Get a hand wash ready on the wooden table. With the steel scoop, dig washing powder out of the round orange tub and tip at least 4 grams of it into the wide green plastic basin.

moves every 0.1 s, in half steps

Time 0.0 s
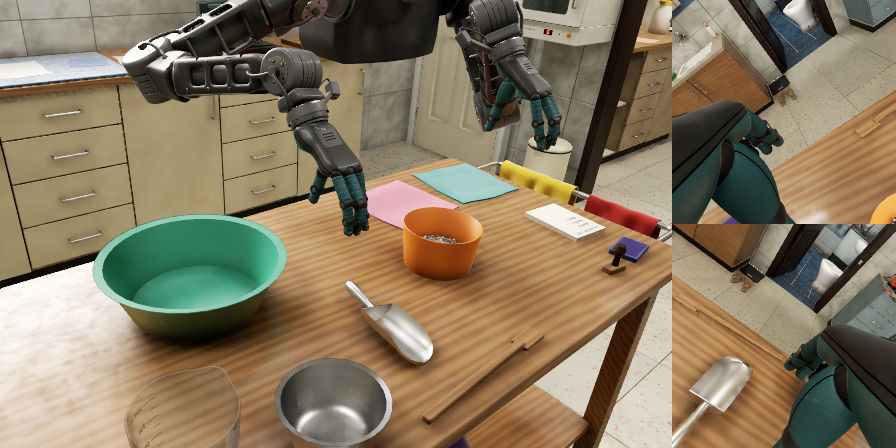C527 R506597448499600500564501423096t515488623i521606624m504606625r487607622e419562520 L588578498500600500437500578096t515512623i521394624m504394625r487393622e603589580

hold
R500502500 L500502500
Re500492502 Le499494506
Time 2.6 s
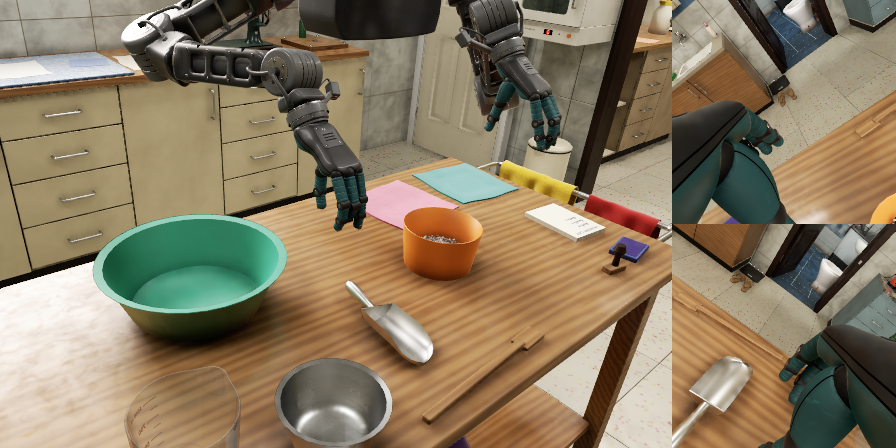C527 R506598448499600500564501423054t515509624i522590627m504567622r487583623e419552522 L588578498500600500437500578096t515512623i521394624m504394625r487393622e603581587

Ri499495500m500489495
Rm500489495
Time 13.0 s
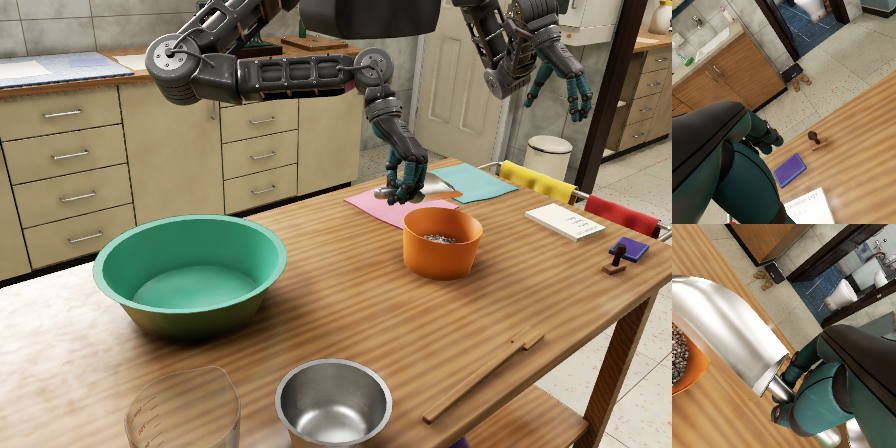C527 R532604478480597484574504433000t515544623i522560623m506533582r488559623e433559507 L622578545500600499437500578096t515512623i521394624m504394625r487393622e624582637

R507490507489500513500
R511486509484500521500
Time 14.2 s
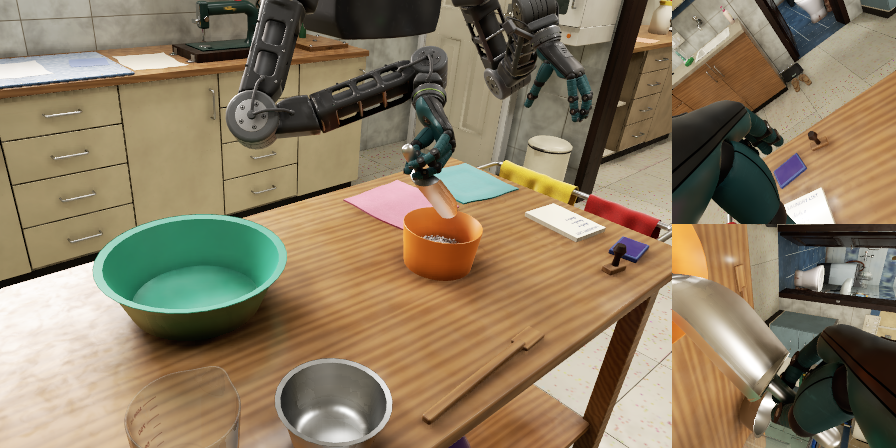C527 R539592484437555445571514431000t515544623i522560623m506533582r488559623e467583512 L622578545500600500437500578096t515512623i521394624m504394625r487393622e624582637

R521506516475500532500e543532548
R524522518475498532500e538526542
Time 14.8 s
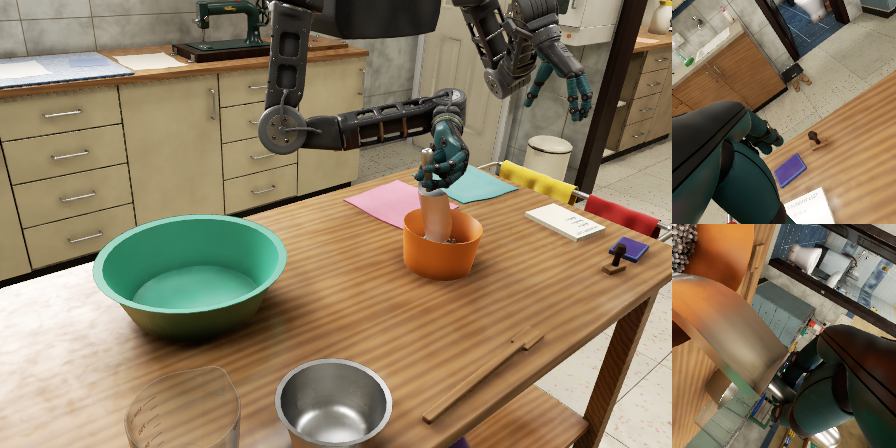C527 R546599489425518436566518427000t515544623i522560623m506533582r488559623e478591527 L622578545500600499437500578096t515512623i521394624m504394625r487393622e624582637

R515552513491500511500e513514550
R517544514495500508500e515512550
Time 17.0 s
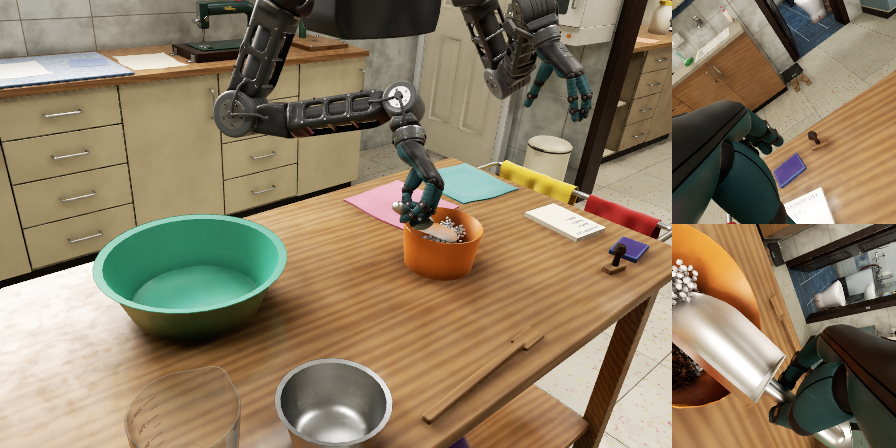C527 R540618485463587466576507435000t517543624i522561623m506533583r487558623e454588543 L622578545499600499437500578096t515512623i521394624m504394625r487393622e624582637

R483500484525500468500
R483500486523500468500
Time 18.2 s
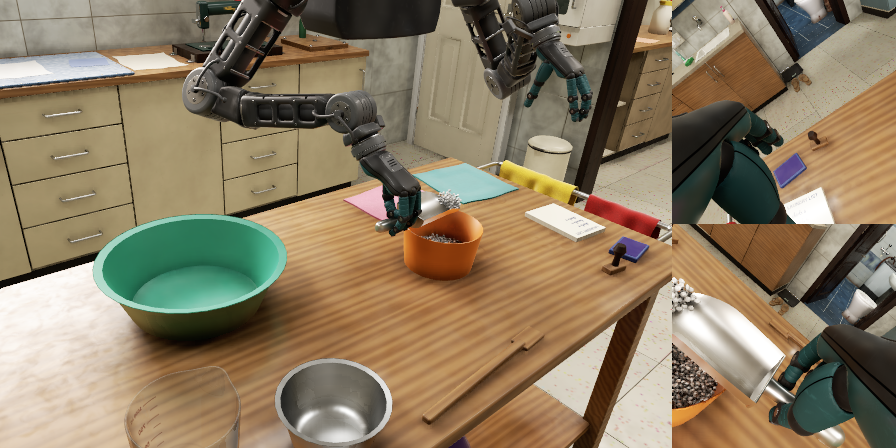C527 R535619480502600498576497436000t517543624i522561623m506533583r487558623e439580545 L622578545500600499437500578096t515512623i521394624m504394625r487393622e624582637

hold
hold
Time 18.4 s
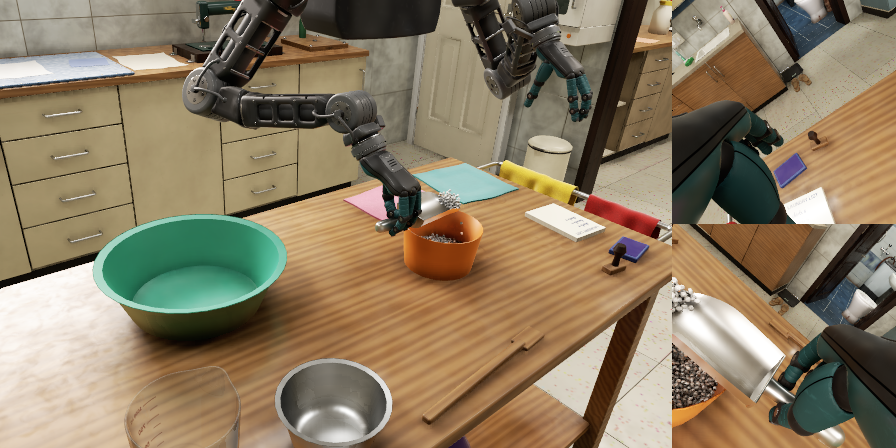C527 R535619481502600498576497436000t517543624i522561623m506533583r487558623e439580545 L622578545500600499437500578096t515512623i521394624m504394625r487393622e624582637

hold
hold
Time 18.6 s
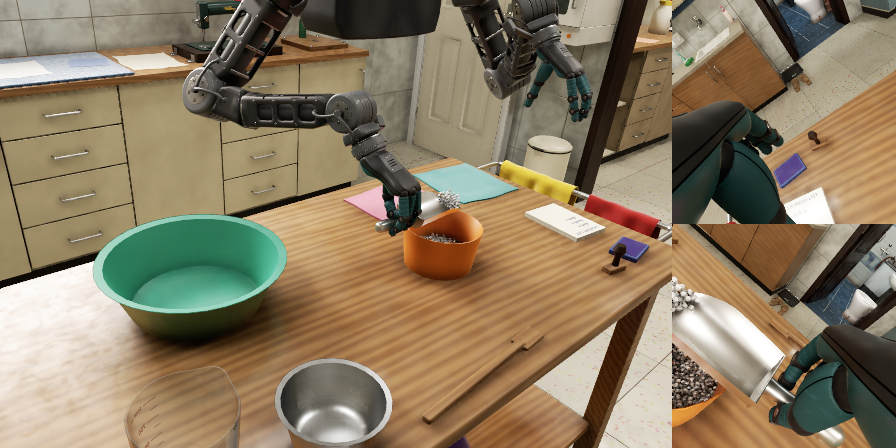C527 R535619481502600498576497436000t517543624i522561623m506533583r487558623e439580545 L622578545500600499437500578096t515512623i521394624m504394625r487393622e624582637

hold
hold
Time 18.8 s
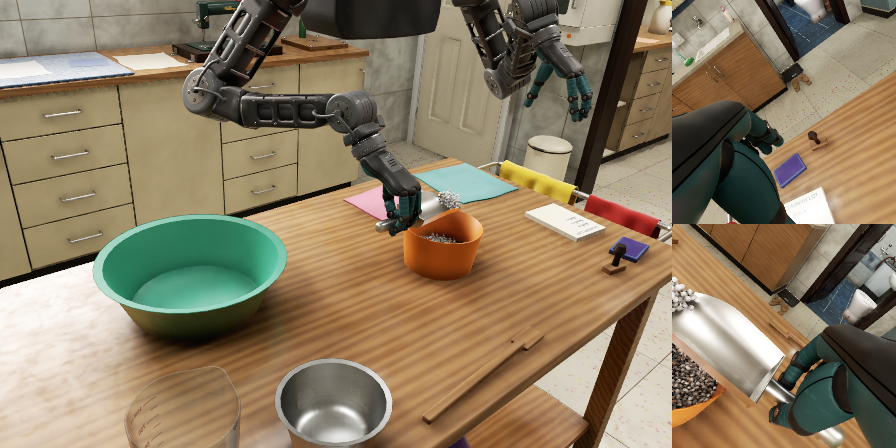C527 R535619481502600498576497436000t517543624i522561623m506533583r487558623e439580545 L622578545500600499437500578096t515512623i521394624m504394625r487393622e624582637

hold
R498498500
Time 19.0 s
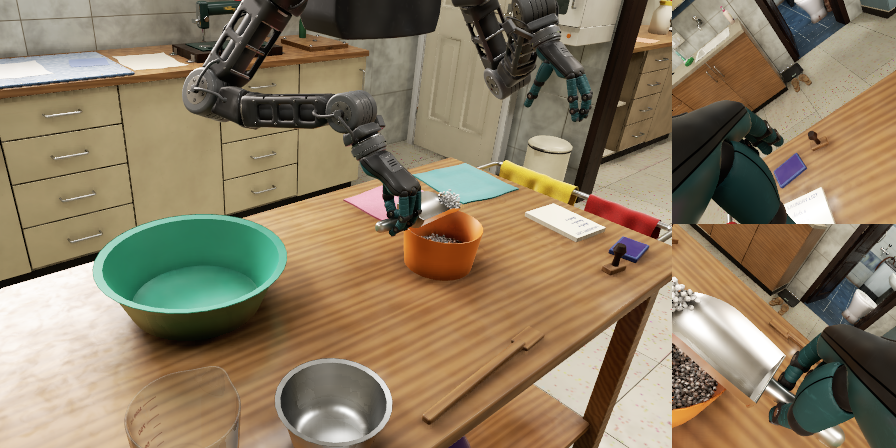C527 R535619481502600498576497436000t517543624i522561623m506533583r487558623e439580545 L622578545500600499437500578096t515512623i521394624m504394625r487393622e624582637

R492498497
R473498491
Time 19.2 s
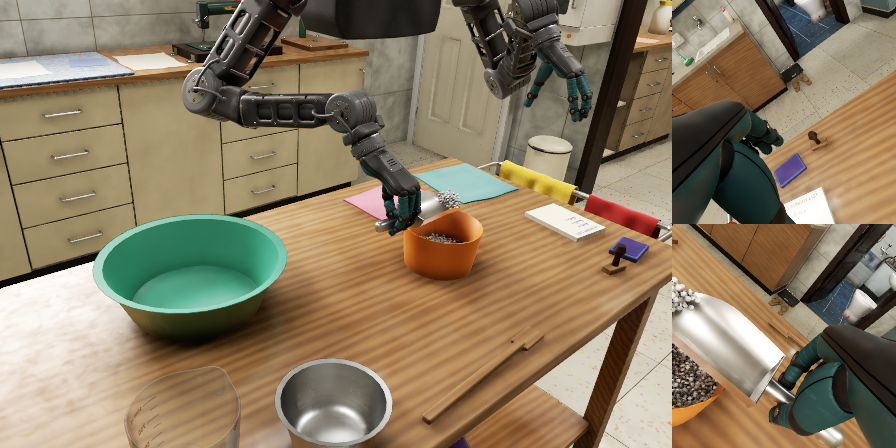C527 R534619480502600498576497436000t517543624i522561623m506533583r487558623e439580545 L622578545500600499437500578096t515512623i521394624m504394625r487393622e624582637

R451498483
R426496477500500502500
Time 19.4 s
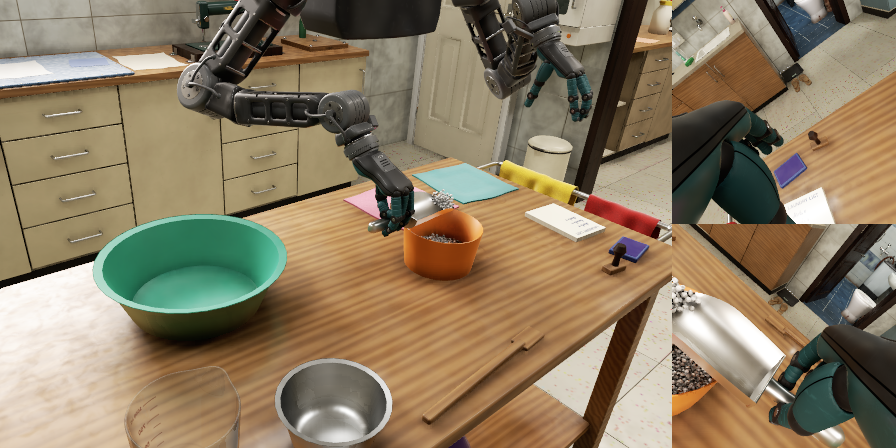C527 R532619479502600498576497436000t517543624i522561623m506533583r487558623e435577545 L622578545500600499437500578096t515512623i521394624m504394625r487393622e624582637

R409494469498500502500
R397494466
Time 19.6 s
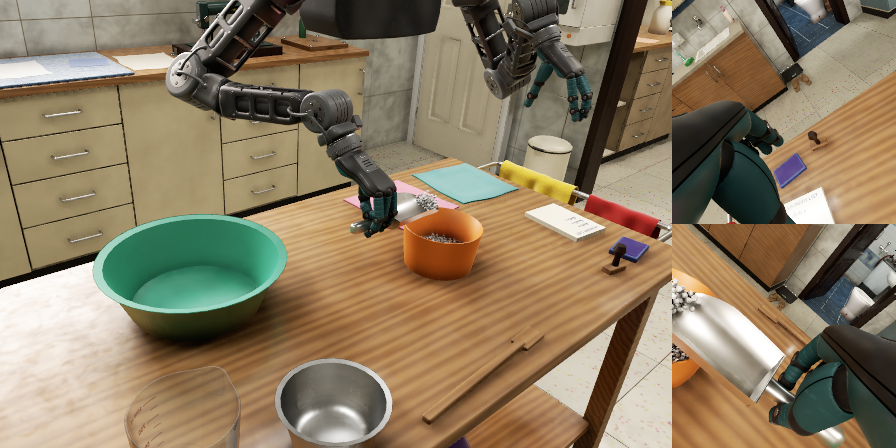C527 R521618476501600497577497436000t517543624i522561623m506533583r487558623e429572546 L622578545499600499437500578096t515512623i521394624m504394625r487393622e624582637

R393494463
R391492463500502502500
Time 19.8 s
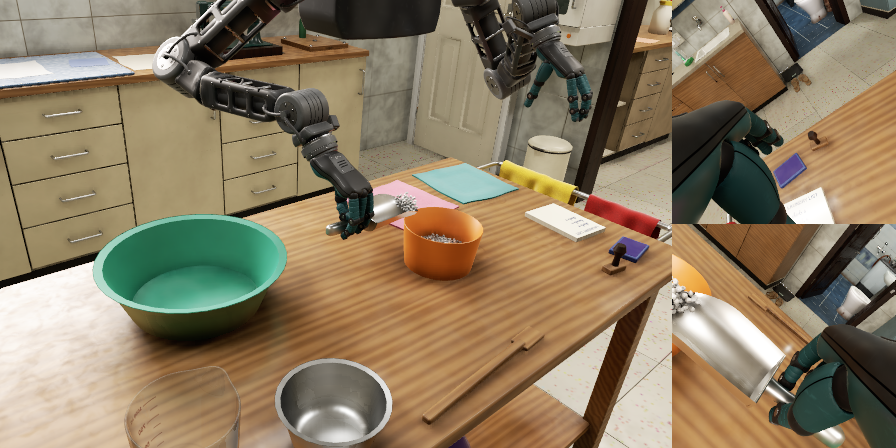C527 R513618473501600497576497436000t517543624i522561623m506533583r487558623e423565548 L622578545499600499437500578096t515512623i521394624m504394625r487393622e624582637

R391492463
R391494463498502502500e471458527
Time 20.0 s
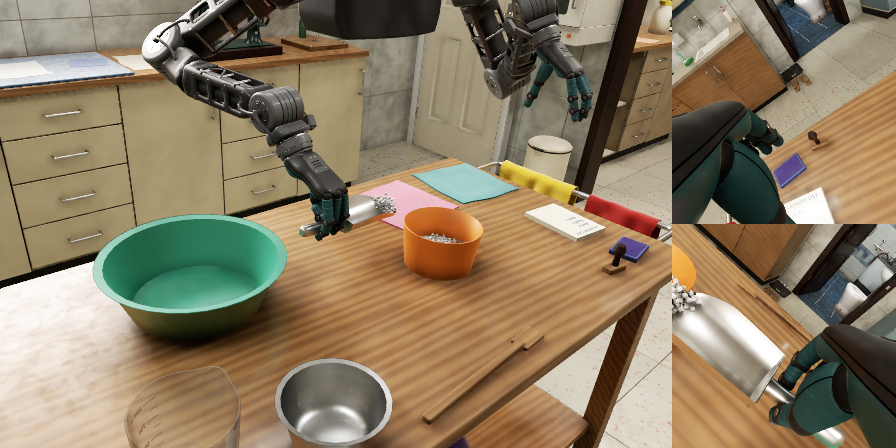C527 R501617469501600497576497435000t517543624i522561623m506533583r487558623e418559550 L622578545499600499437500578096t515512623i521394624m504394625r487393622e624582637

R391494463e498492542
R391494463e521524548
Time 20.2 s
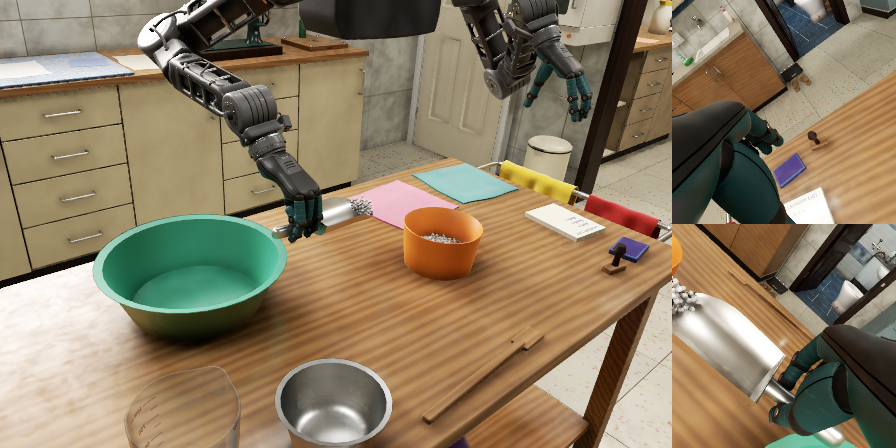C527 R487616464500600496576497435000t517543624i522561623m506533583r487558623e417557554 L622578545499600499437500578096t515512623i521394624m504394625r487393622e624582637

R391494465500500502500e521526534
R391494465e509510515
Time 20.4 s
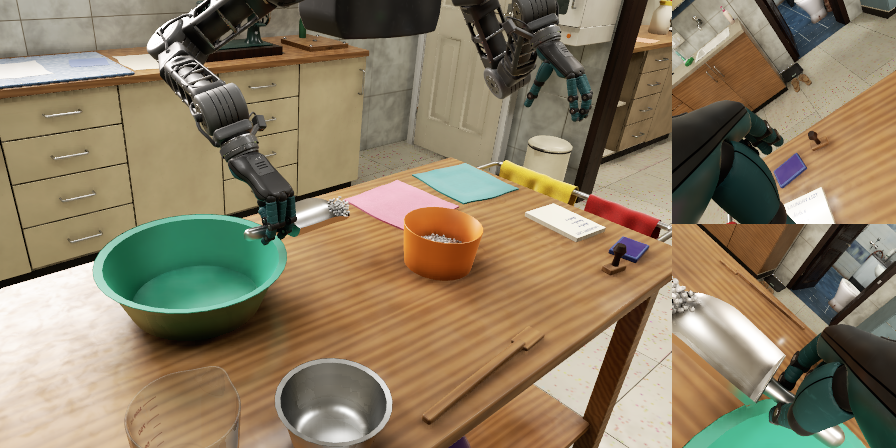C527 R476616461500600496576497435000t517543624i522561623m506533583r487558623e420560558 L622578545500600499437500578096t515512623i521394624m504394625r487393622e624582637

R391492463e510514505
R391492463498502502500e508510497
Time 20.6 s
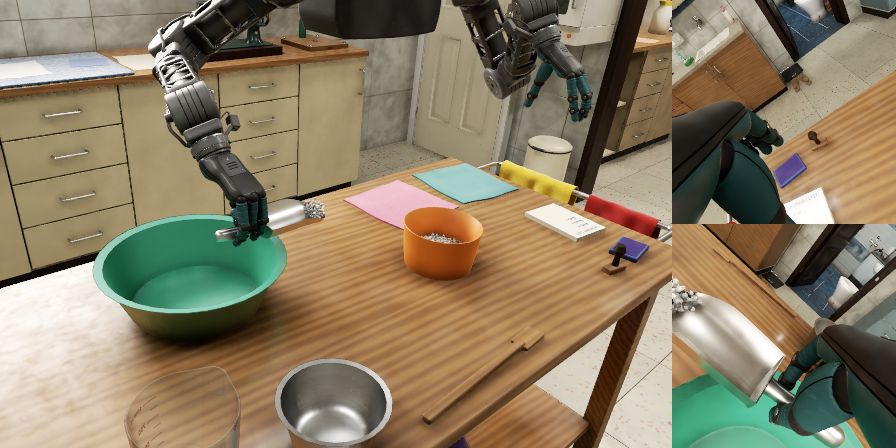C527 R465615457499600496576498435000t517543624i522561623m506533583r487558623e420561558 L622578545499600499437500578096t515512623i521394624m504394625r487393622e624582637

R393494465e499502488
R391494463
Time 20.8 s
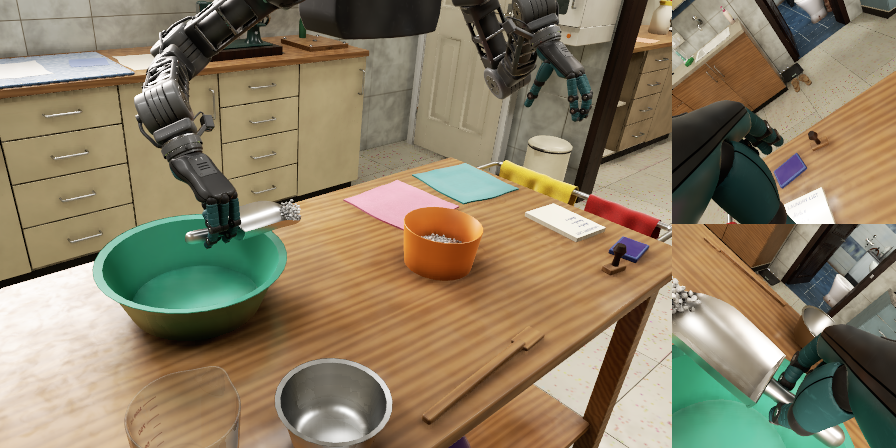C527 R457614454499600495575497434000t517543624i522561623m506533583r487558623e421561557 L622578545500600499437500578096t515512623i521394624m504394625r487393622e624582637

R389494461500500502500
R391492461
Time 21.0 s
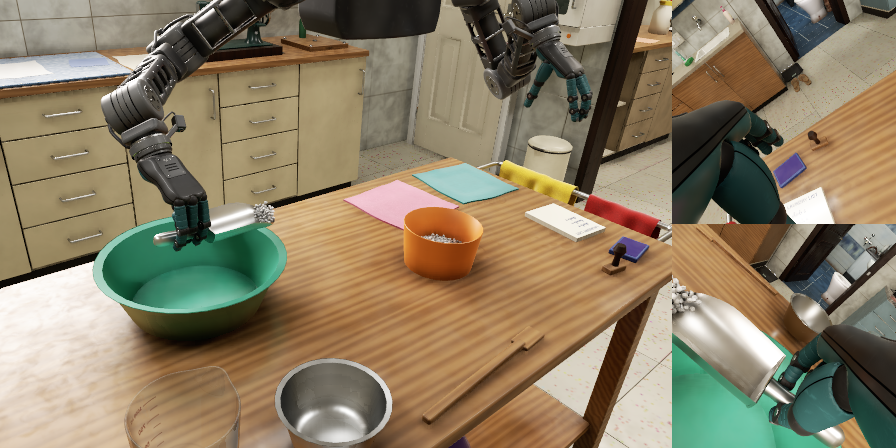C527 R443614449499600495575498434000t517543624i522561623m506533583r487558623e420560554 L622578545499600499437500578096t515512623i521394624m504394625r487393622e624582637

R393492465498502504500
R399492466497502506500
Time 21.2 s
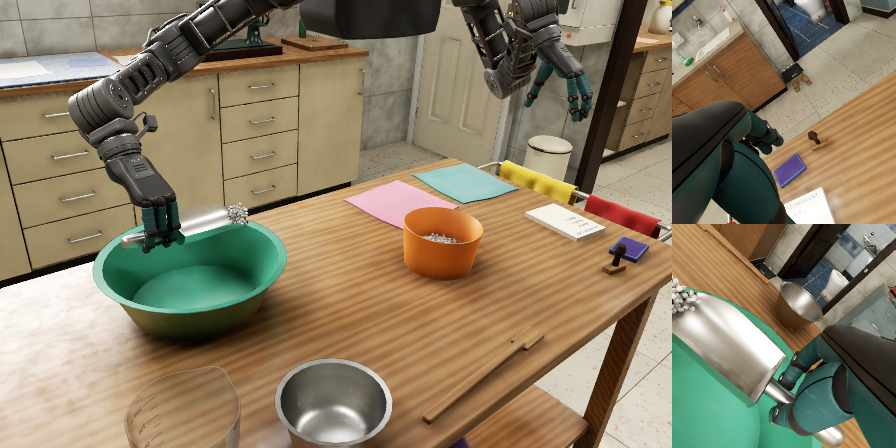C527 R432613446498600494575498434000t517543624i522561623m506533583r487558623e419559550 L622578545500600499437500578096t515512623i521394624m504394625r487393622e624582637

R411490469499500508500
R436486478499500514500
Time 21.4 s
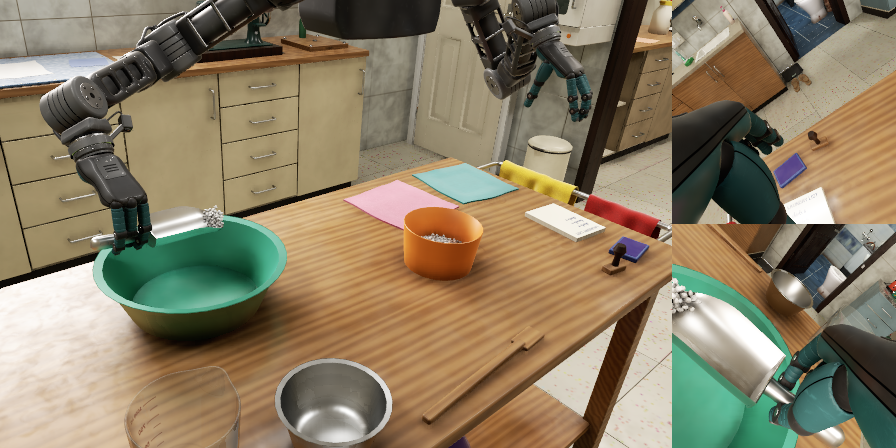C527 R422612443496600494575499434000t517543624i522561623m506533583r487558623e418558546 L622578545499600499437500578096t515512623i521394624m504394625r487393622e624582637

R461480484496502522500
R490480495495500532500e493488513
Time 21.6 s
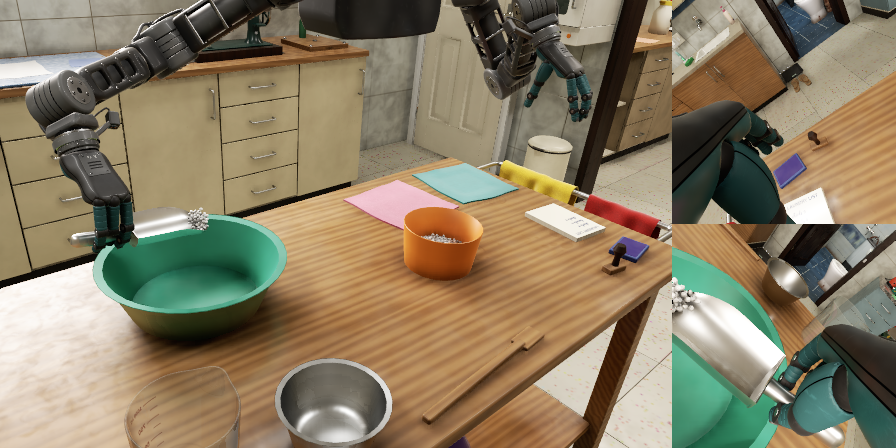C527 R418611441491599493575502434000t517543624i522561623m506533583r487558623e417556545 L622578545499600499437500578096t515512623i521394624m504394625r487393622e624582637

R510476501495500536500e498498520
R520472504494500538500e504506522
